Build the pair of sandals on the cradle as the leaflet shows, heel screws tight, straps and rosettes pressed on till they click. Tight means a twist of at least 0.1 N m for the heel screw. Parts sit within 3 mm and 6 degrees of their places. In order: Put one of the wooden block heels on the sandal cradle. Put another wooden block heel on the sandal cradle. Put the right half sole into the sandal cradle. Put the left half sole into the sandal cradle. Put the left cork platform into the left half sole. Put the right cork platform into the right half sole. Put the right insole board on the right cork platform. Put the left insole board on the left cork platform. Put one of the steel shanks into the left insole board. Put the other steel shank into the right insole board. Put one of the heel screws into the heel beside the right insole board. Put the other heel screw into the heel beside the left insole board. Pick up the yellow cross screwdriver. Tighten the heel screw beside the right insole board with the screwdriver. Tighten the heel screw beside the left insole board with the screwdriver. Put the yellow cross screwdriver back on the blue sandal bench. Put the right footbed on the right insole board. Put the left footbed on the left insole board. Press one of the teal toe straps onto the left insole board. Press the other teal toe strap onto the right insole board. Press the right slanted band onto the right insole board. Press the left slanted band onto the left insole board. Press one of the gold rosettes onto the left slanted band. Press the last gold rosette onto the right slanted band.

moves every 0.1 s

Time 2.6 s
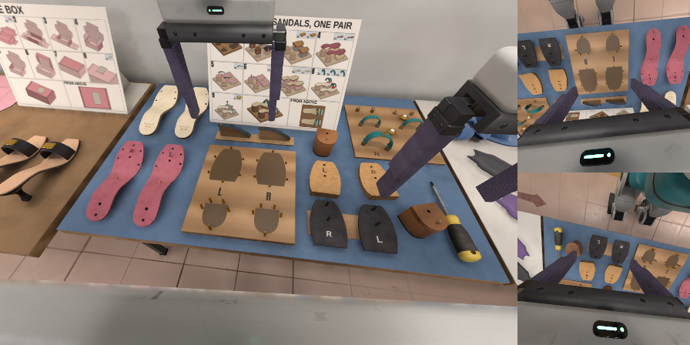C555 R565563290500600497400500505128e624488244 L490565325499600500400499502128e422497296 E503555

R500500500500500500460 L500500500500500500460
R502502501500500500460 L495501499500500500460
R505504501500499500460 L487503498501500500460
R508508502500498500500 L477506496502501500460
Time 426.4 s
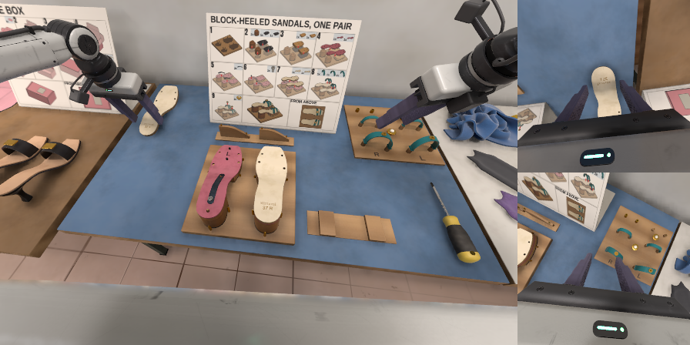C555 R581584347490589544598501521056e625562268 L411614378502597526400499509076e392533290 E503555

L500505502
L500505502
L499505502
L499506501
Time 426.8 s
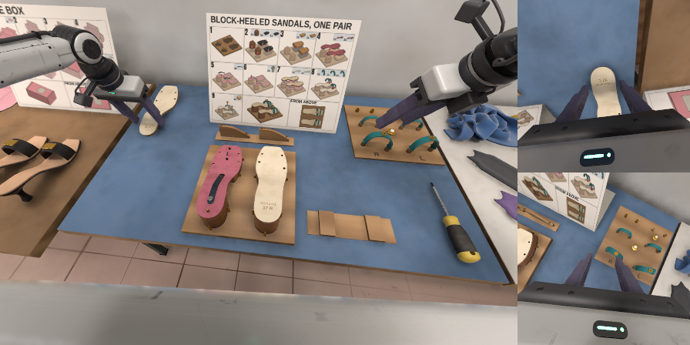C555 R581584347490589544598501521056e625562269 L411616379502596526400499509076e393534291 E503555

L500505501
L500503501
hold
hold
L500500500500500500491
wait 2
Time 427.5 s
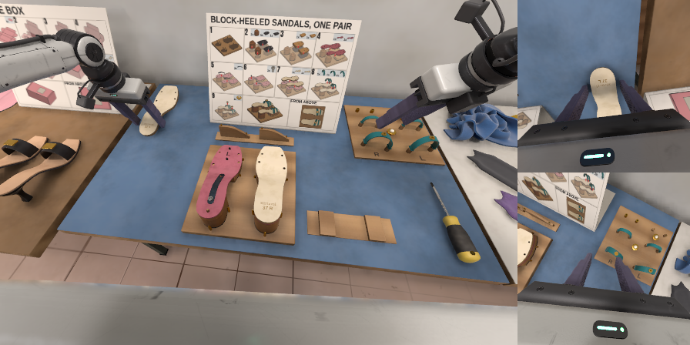C555 R581584347490589544598501521056e625562268 L411618380502596526400499509076e393535291 E503555

hold
hold
L500500500500500500491
hold
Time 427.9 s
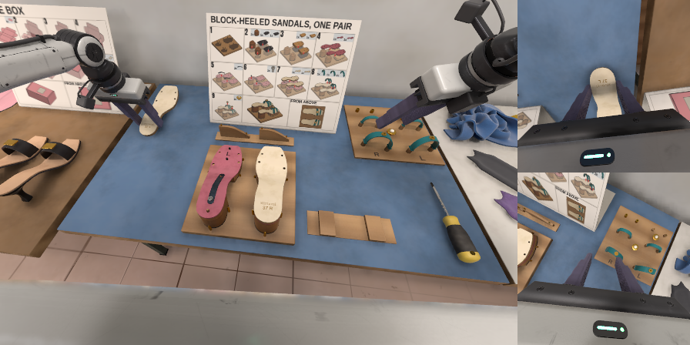C555 R581584347490589544598501521056e625562268 L411618380502596526400499509058e393535291 E503555

L500500500500500500491
hold
L500500500500500500491
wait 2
L500493499
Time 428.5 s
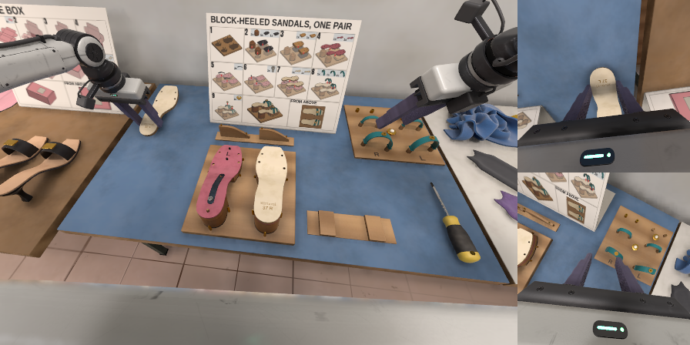C555 R581584347490589544598501521056e625562268 L411618380501596526400499509057e393535291 E503555

L500484498
L500474496
L501468493
L504466485498500500500e492482491
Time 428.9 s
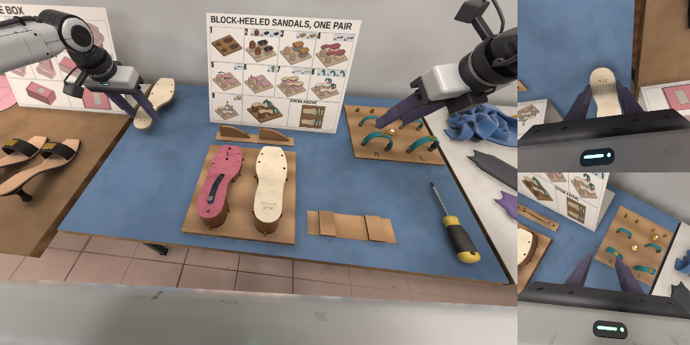C555 R581584347490589544598501521056e625562268 L411608378501596527400499509057e391531289 E503555

L507469476496500500500
L510475467495500500500
L511482460494500500500
L511487457493500501500
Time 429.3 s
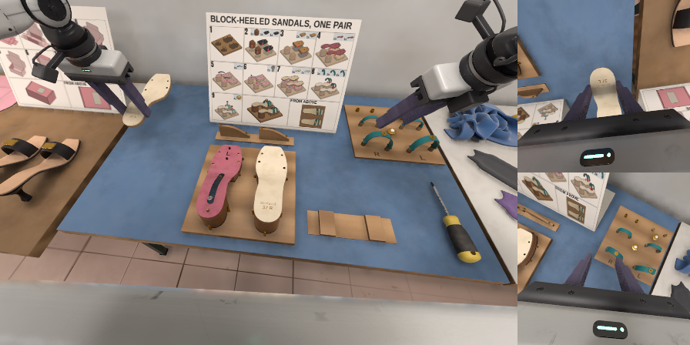C555 R581583347490589544598501521056e625562269 L415596364501598521400499509057e385525282 E503555

L512488456492500501500e491491487
L513488457492500500500
L514489457492500500500
L516489458493500500500
